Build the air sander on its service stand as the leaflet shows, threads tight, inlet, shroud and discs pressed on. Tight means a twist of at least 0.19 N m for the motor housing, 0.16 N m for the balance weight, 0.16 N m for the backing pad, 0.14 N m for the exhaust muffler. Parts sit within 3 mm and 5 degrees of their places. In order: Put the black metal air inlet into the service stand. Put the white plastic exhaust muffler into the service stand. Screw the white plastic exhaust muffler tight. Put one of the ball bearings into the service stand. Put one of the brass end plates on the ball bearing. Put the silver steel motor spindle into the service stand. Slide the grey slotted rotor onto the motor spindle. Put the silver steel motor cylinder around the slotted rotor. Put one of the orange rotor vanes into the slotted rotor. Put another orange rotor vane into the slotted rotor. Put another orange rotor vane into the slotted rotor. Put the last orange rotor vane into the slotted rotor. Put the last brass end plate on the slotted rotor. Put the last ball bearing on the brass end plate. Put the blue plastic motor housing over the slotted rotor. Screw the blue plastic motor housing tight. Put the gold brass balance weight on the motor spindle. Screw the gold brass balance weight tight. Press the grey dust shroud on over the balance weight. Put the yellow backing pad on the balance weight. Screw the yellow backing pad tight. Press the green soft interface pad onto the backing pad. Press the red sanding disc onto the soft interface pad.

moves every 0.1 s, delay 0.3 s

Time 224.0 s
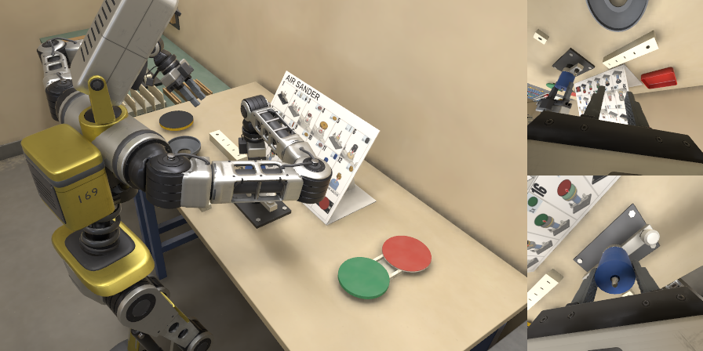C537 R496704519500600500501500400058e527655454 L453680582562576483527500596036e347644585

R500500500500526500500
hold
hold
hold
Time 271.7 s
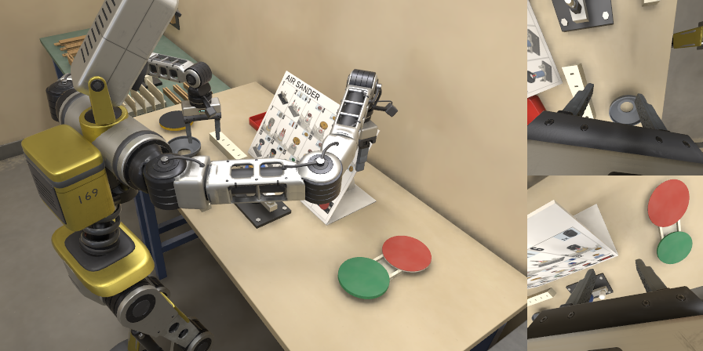C537 R558676499500600500540500409071e530639435 L455700559501600500403501474074e389649591

L473516526500485500500e466500497
L481512519500489500500e477500497
L488507512500493500500
L494503506
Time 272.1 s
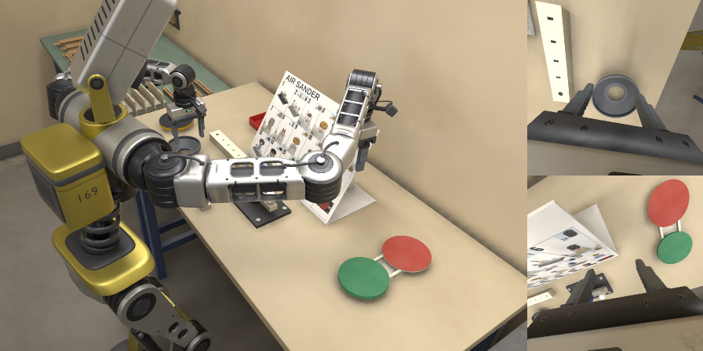C537 R558676499500600500540500409071e530639435 L440710574500600500415500447074e368650591

L498501502500499500500
hold
hold
hold
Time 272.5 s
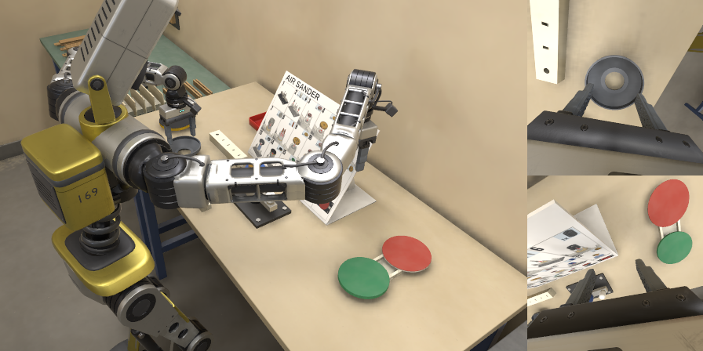C537 R558676499500600500540500409071e530639435 L435712578500600500420500440074e364651590

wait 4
L501501500501497500500
L501502500501494500500
L500503499500491501500
L501504499500488501500
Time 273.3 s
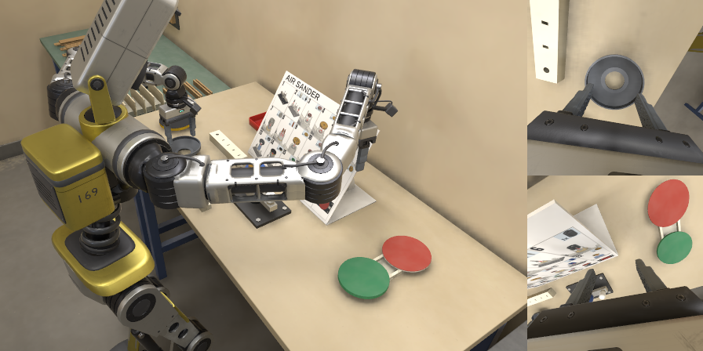C537 R558676499500600500540500409071e530639435 L435713579500600500420500439074e364651590

L501506499500485500500
L501506500500484500500
L501505500500485500500
L501506500500488500500
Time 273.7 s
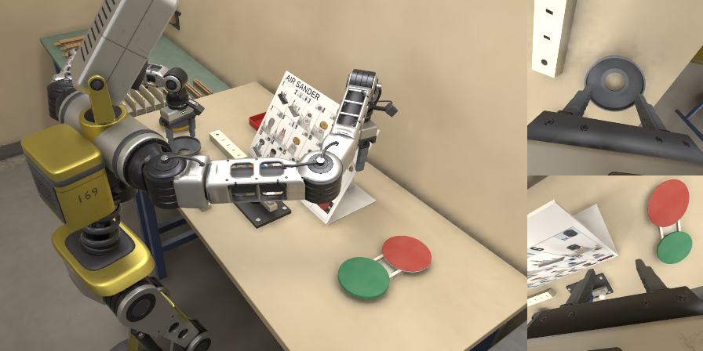C537 R558676499500600500540500409071e530639435 L435714578499600500431500428074e365651590

L501510500500493500500
L501513499500497500500
L500509499
hold
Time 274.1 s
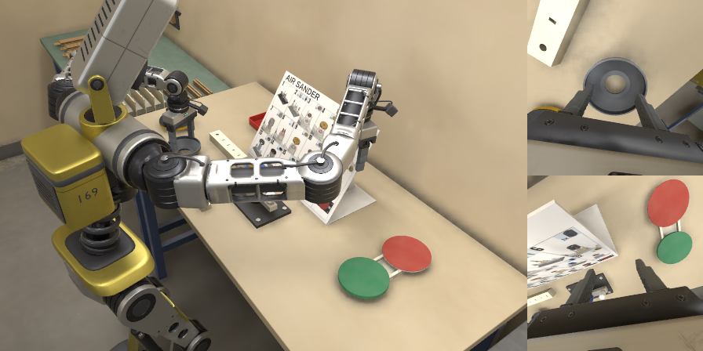C537 R558676499500600500540500409071e530639435 L436718578499600500447500415074e366653590

hold
hold
L500500500500500500532
L500501500
hold
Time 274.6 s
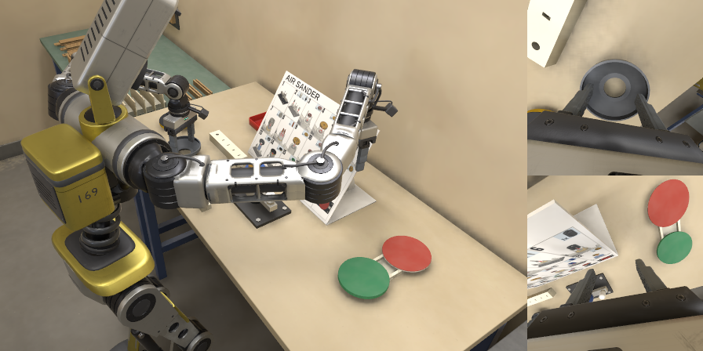C537 R558676499500600500540500409071e530639435 L436720578499600500448500415074e366654590

L500501500
hold
hold
hold
hold
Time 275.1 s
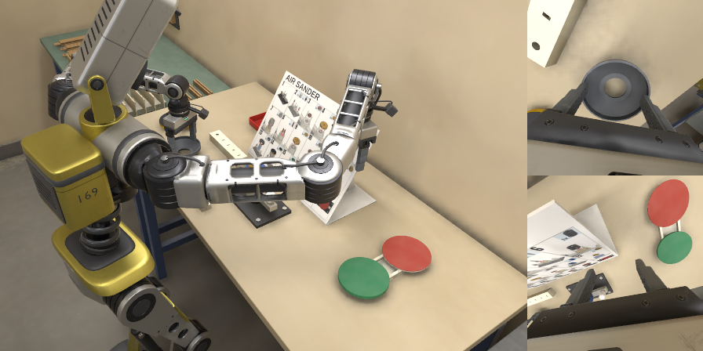C537 R558676499500600500540500409071e530639435 L436720578499600500448500415093e366654590

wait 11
L501491500
L503480498500499500500
L509468492500497500500
L515463485500497500500
L523463478500497500500e529486504
L528468472500497500500
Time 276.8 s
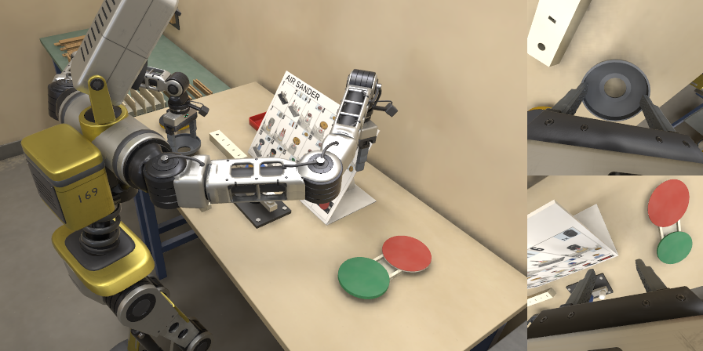C537 R558676499500600500540500409071e530639435 L436716578499600500448500414093e366653590

L531472469500497500500
L533475467500497500500
L534477467500497500500
L534478467500497500500
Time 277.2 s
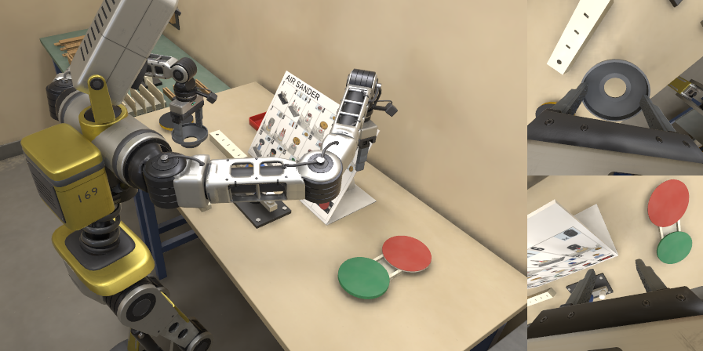C537 R558676499500600500540500409071e530638435 L447699567499600500453500412093e382647592

L534478467500497500500
L534477466500497500500
L534478466500497500500e544484480
L534478467500497499500e540482478
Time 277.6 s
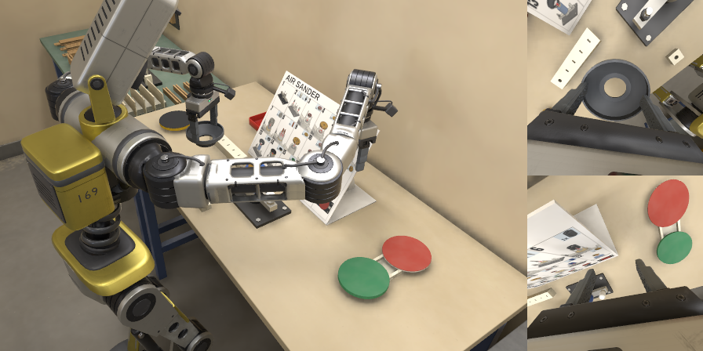C537 R558676499500600500540500409071e530638435 L460690555499600500456500410093e398644589

L534478467500497499500
L534478466500497500500
L535481465500497500500
L535486466500497499500
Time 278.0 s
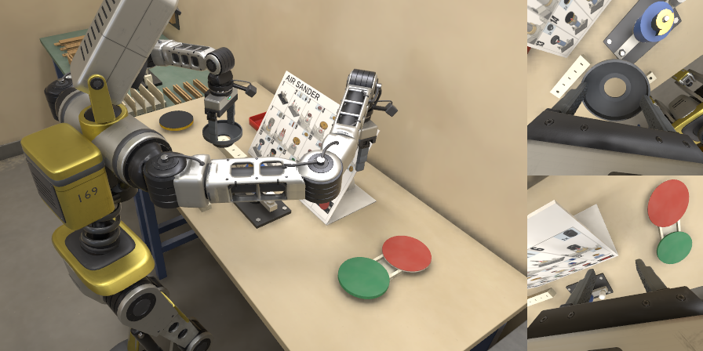C537 R558676499500600500540500409071e530638435 L475681540499600501461500408093e417638581

L530498471500497499500
L523509478500496499500
L514516487
L506516494499498499500
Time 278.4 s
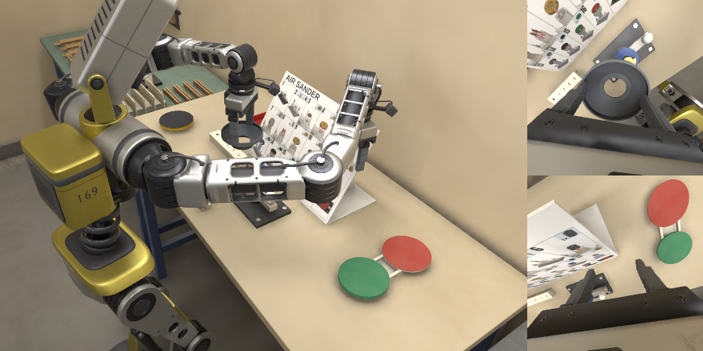C537 R558676499500600500540500409071e530638435 L491672523499600501466500406093e436632563

L502510499
L500504500500500500500
hold
L500500500
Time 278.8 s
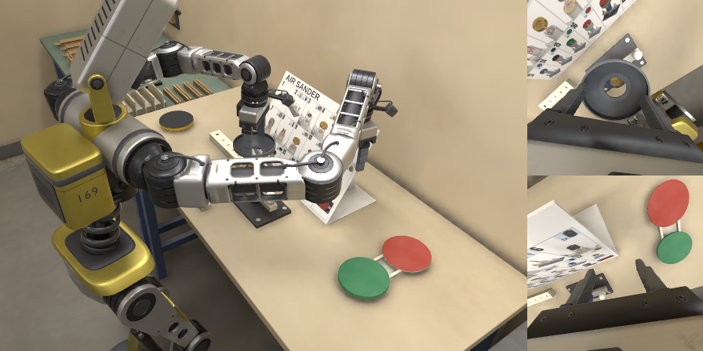C537 R558676499500600500540500409071e530638435 L496678518499600500469500405093e439635560

hold
hold
hold
hold
hold
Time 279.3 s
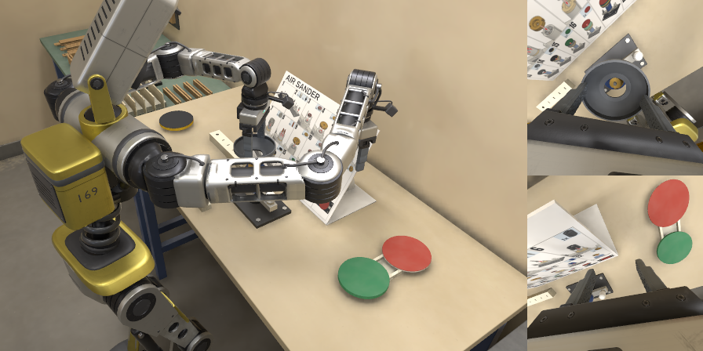C537 R558676499500600500540500409071e530638435 L496679519499600500469500405093e439635560

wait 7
L500509500
L501519500e500506501
L501522500500501500500
L500520500500504500500
L500514500500510500500
L500508501500515500500
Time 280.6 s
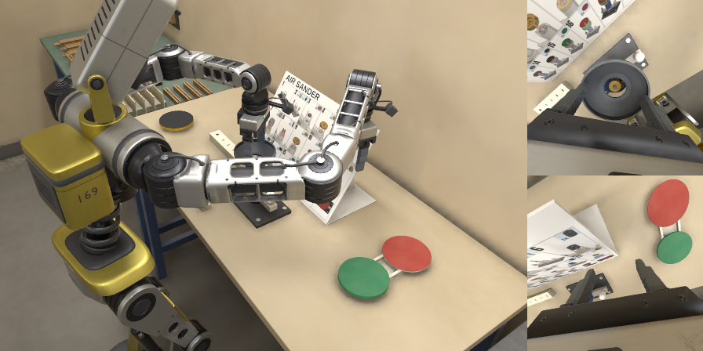C537 R558676499500600500540500409071e530638435 L497684519499600500469500405093e439637560

L500505500500518500500
L500504500500518500500
L500503500500516500500
L500503500500514500500
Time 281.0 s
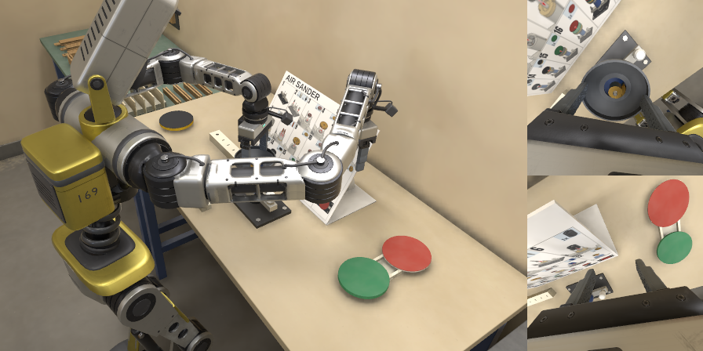C537 R558676499500600500540500409071e530638435 L497689519499600500450500413093e439640561

L500508500500509500500
L500514500
L500515501
hold
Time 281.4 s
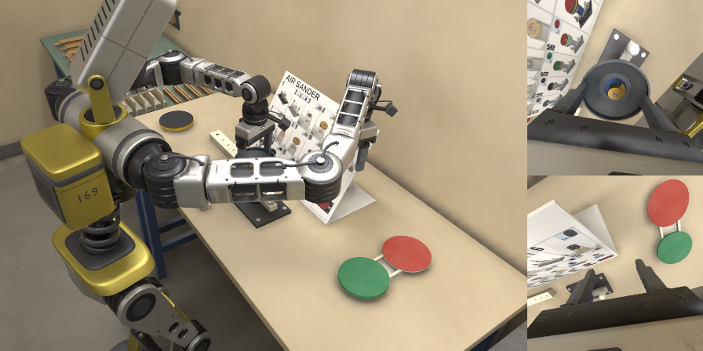C537 R558675499500600500540500409071e530638435 L497690518500600500434500425093e439641561

hold
hold
hold
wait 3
L500510500
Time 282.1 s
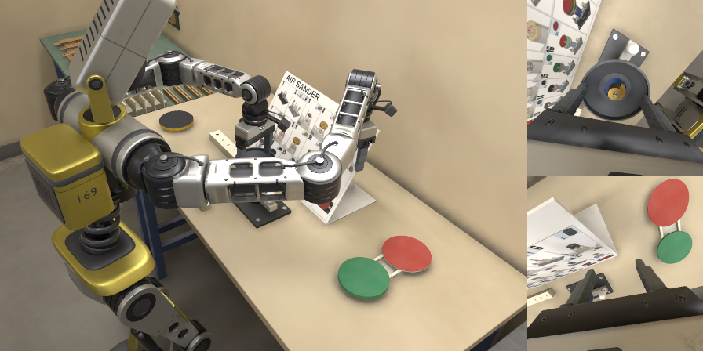C537 R558675499500600500540500409071e530639435 L497690518500600500434500425093e439641561

L500506500
L500501500
L499498500
L499497500
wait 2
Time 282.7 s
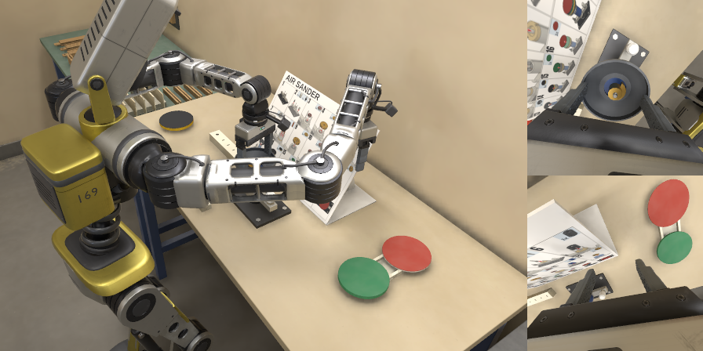C537 R558676499500600500540500409071e530639435 L497690518499600500434500425093e439642561

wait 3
L500497500500500500490
L500497500500500500490
L500498500501500500487
L500501500
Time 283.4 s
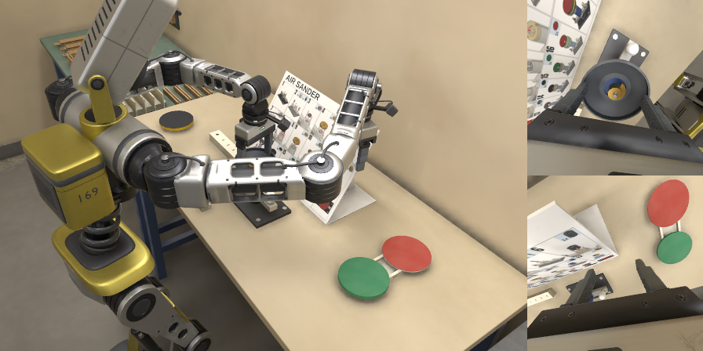C537 R558676499500600500540500409071e530638435 L497690518499600500434500425093e439641561

L500501500500500500500
hold
hold
hold
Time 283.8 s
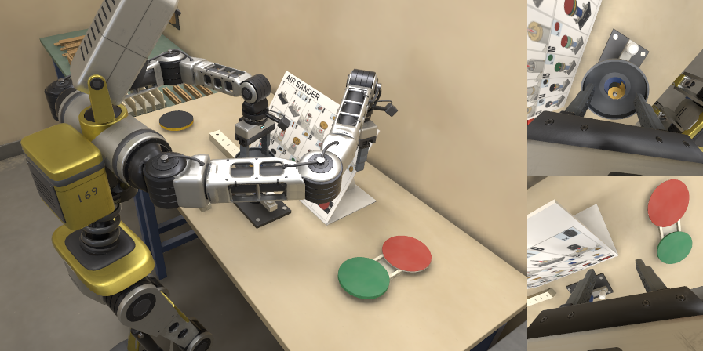C537 R558676499500600500540500409071e530638435 L497689518500600501434500425070e439641561

L499491502500502500500
L496482506500503500500e497488504
L488483518500504500500e488489515
L479491531500505500500e477496527
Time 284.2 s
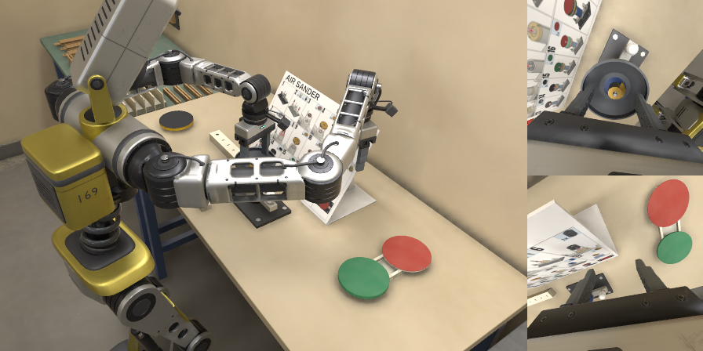C537 R558676499500600500540500409071e530638435 L497689518499600500434500425070e439641561

L473501540500506500500e468503534
L471507544500505500500e464505534
L470512545500505501500
L470514545500505501500
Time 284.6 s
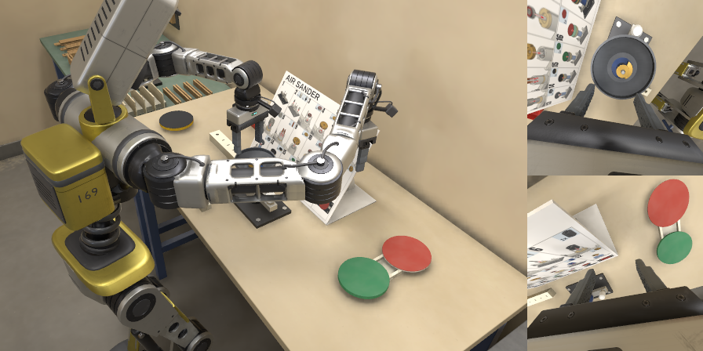C537 R558676499500600500540500409071e530639435 L489684530500600501428501431070e430638571

L470514545500506500500
L470514545500506500500
L471514545500505501500
L471514545500505501500
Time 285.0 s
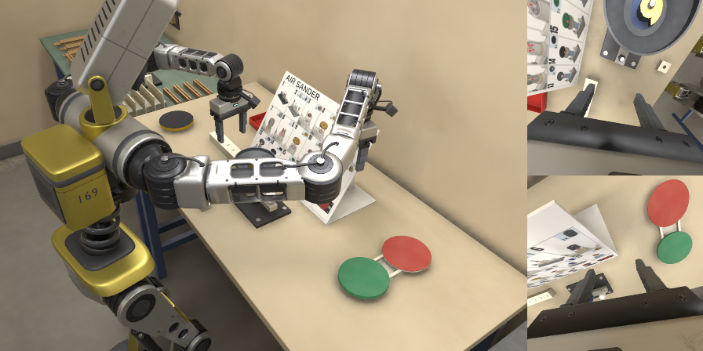C537 R558676499500600500540500409071e530639435 L477689547500600500423500436070e417641581

L470513544500506500500e459504511
L470513545500506500500e460502508
Re500501501 L470514545500505500500e462503505
L470515545500505500500e464505503
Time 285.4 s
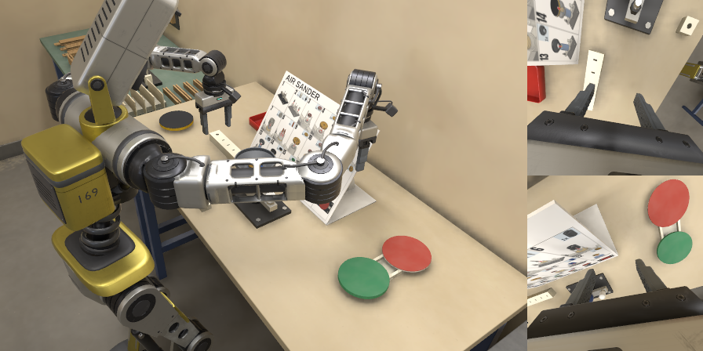C537 R558676499500600500540500409071e530638435 L463695569500600500417500444070e394645590

L470514545501505500500e467505501
L471513545501505500500e470501500
L470514544500506500500
L470512545500506500500
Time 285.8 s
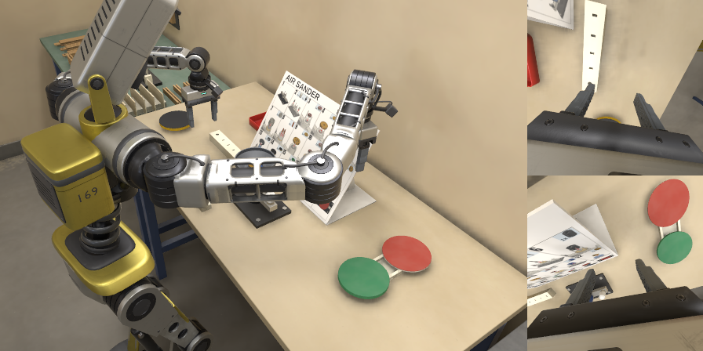C537 R558676499500600500540500409071e530639435 L451701586500600500414500449070e381647592

L470513545500505500500
L470514545500505500500
L470514545501506500500
L471514544501506500500e491499498
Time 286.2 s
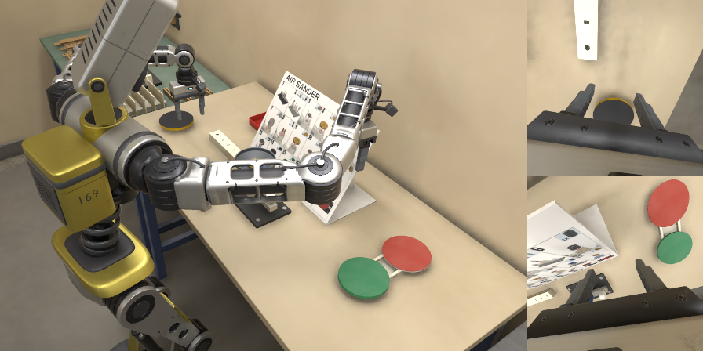C537 R558675499500600500540500409071e530640435 L438706606500600500410500457070e369648591

L472512542500505500500e497501499
L476511537500504500500e501503500
L482510527501504500500e501504500
L489506518e502501501
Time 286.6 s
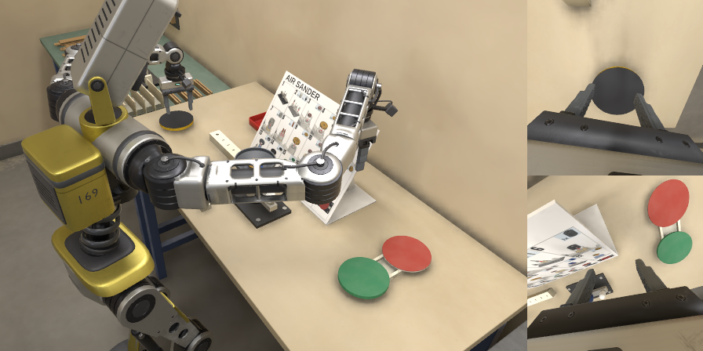C537 R558675499500600500541500409071e530639435 L426712625500600500407500464070e363649590

L494502509
hold
hold
hold
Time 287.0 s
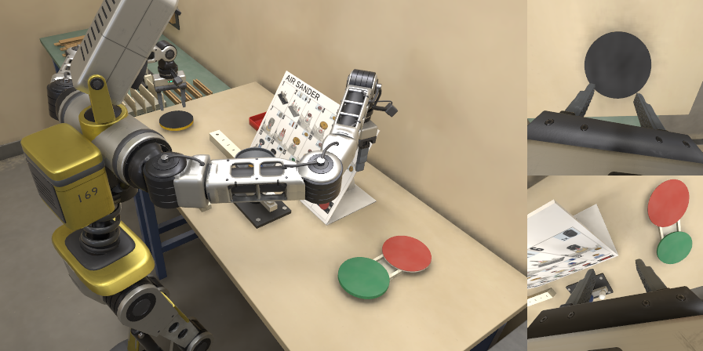C537 R558676499500600500540500409071e530639435 L418716636500600500405500468070e363650590

hold
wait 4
L499504507500501501500
L498508514
L497513519499501500500
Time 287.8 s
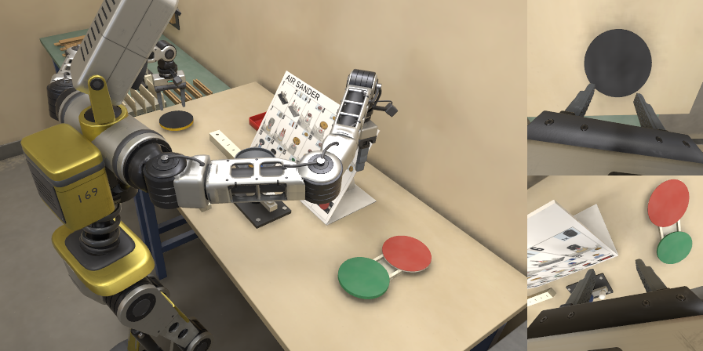C537 R558676499500600500540500409071e530639435 L418716636500600500405500468070e363650590

L496517520
L498520512500501500500
L500520502
L502513494
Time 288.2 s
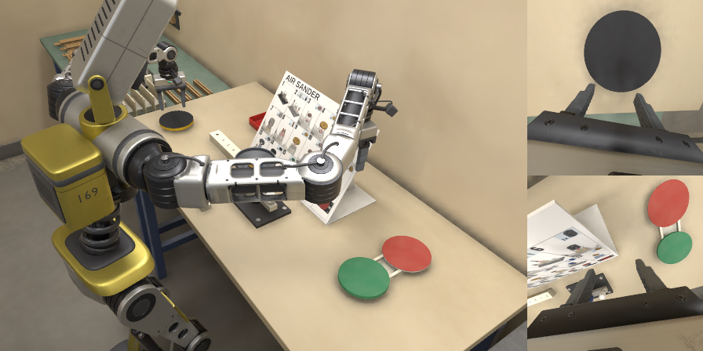C537 R558676499500600500540500409071e530639435 L417720642500600499405500470070e368652591

L503505488
L505500483
L507500478
L508500476
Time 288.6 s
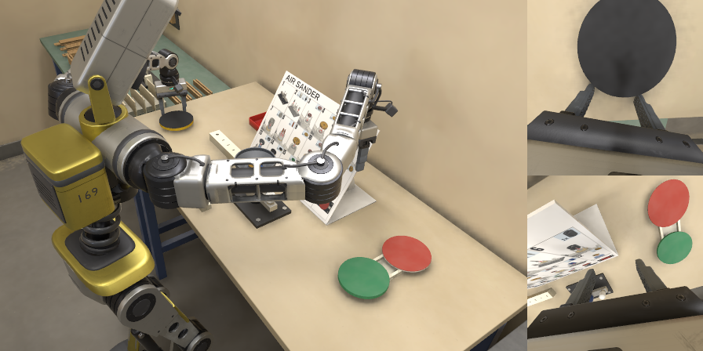C537 R558676499500600500540500409071e530639435 L417727642500600499404499471070e371655590

L507500475
L508500474
L508500474
L508500474
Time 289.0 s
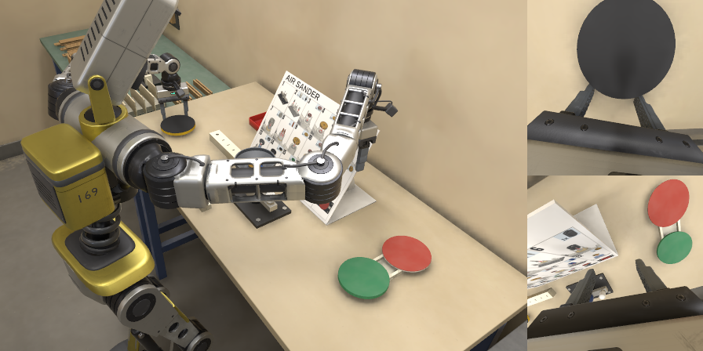C537 R558676499500600500540500409071e530639435 L420727633500600500404500471070e366655590

L508500474
L508500475
L508500475e498497500
L508500474e498496500
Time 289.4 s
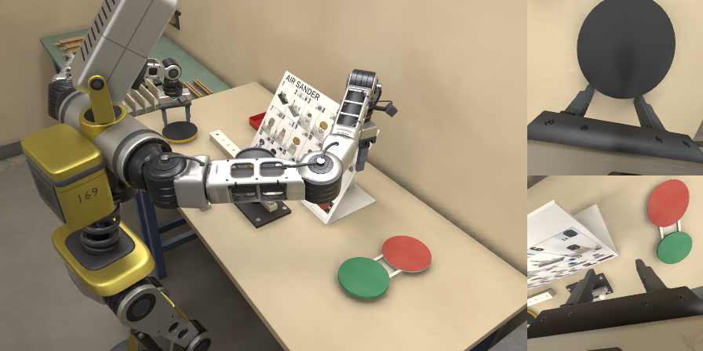C537 R558676499500600500540500409071e530639435 L424727622500600500404500470070e362654589

L508500474
L508501475
L507501476
L506500480
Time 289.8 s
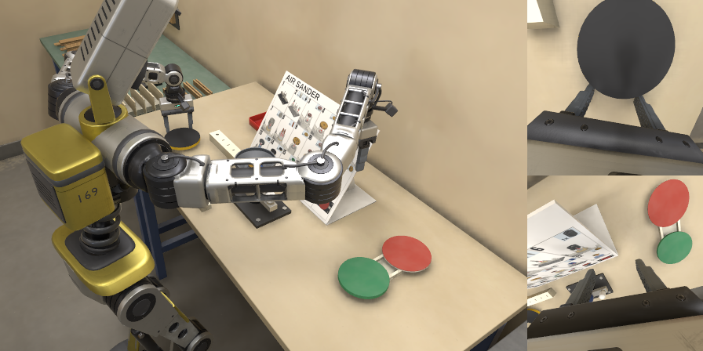C537 R558676499500600500540500409071e530639435 L427726611500600500404500470070e361653589

L504499486
L502497495
L500494503
L499495504
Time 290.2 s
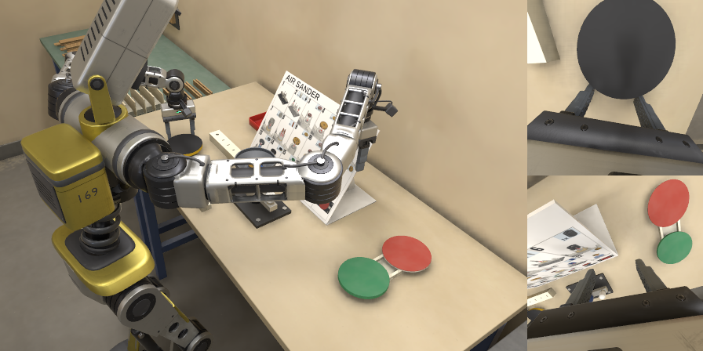C537 R558676499500600500540500409071e530639435 L430727601500600500404500470070e361654589

hold
hold
hold
R492501505500496500500 L500491500
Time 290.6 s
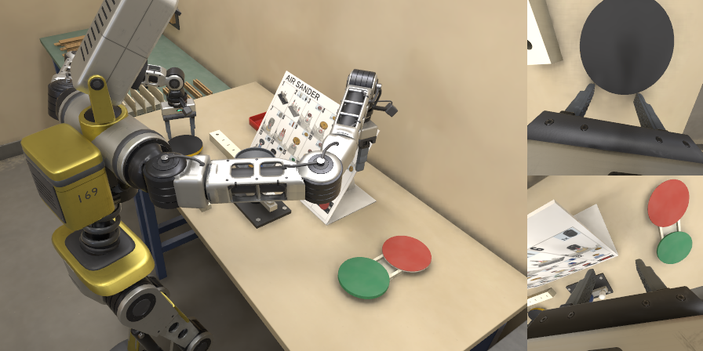C537 R558676499500600500540500409071e530639435 L430725601500600500404500471070e361654589

R483502512500492500500 L500484500500499500500
R472504520501488499500 L499484500499494499500
R463506525501485499500 L499490499497489498500
R458506528501483500500 L496493498496485498500
R456506530502481500500 L494495498496484498500
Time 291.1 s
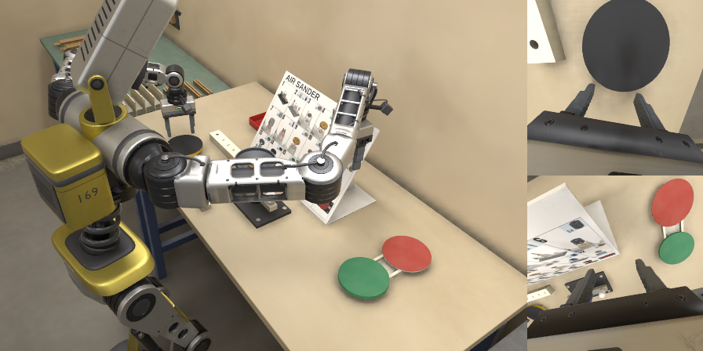C537 R554676502500600500547500412071e530640437 L430721601500600500405500469070e360652589

R455506530502481500500e499502521 L491495497496484498500
R455507530501481500500e497500523 L489496496496484497500
R455507530501481500500 L488497496496486497500
R455507530502481500500 L488499497497488498500
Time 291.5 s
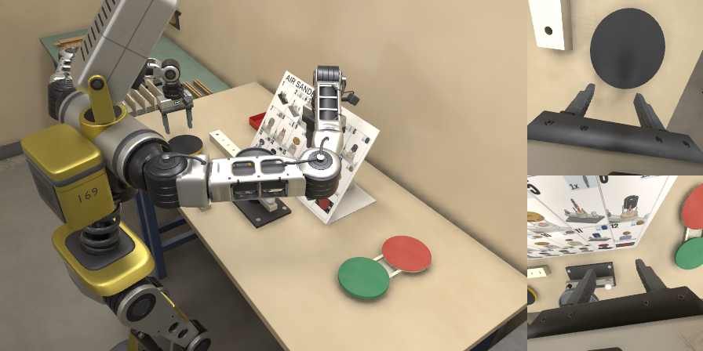C537 R535679514501600503569501428071e530641444 L428718601504600495414500449070e356651588

R455506530502481500500 L491499498498491499500
R456506530502481500500 L494500498498495499500
R455506530502481500500 L497500499499498500500
R455507530501482499500e486500536 L499500500500499500500
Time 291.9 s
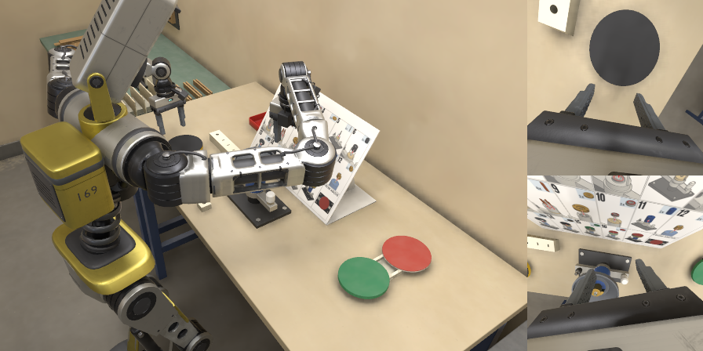C537 R518681526500600504585502447071e528642453 L424717599508599491425501434070e350649586

R455507530501482499500e483498537
R455506530502481500500e481500535
R455505530502481500500
R456506530502481500500
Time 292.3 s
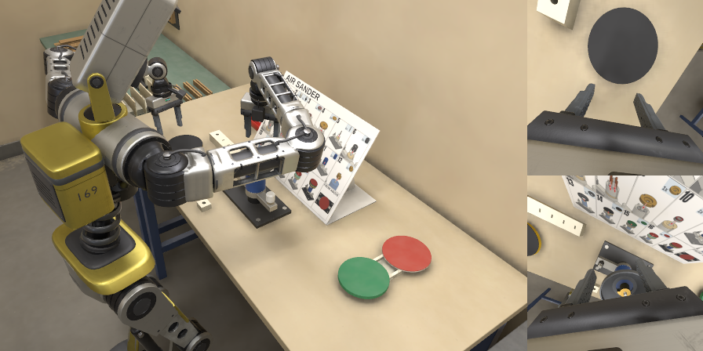C537 R499684539500600506596502473071e523643469 L422717599510599490428500430070e348650585

R455506530502481500500
R456507530502481500500
R457509529502481499500
R460512527502481499500
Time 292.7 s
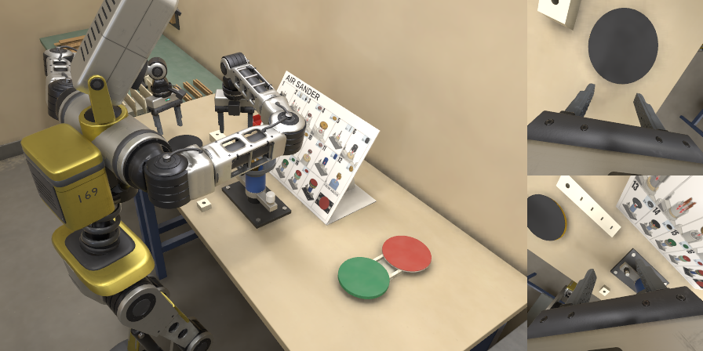C537 R479687552498600508600502501071e513644484 L422716599510599490428500430070e348650585

R465517523502481500500e471503522
R470522519502482500500e475507516 Le499498500
R477528515502482500500
R481534512502481501500
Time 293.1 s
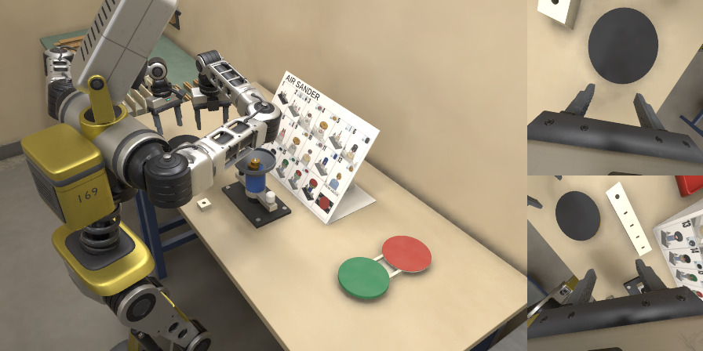C537 R461691564496599509596501529071e499645497 L422716599510599490428500430070e348650585

R488538508502482501500
R493537505501485501500
R497529502501489500500
R499520500501493500500
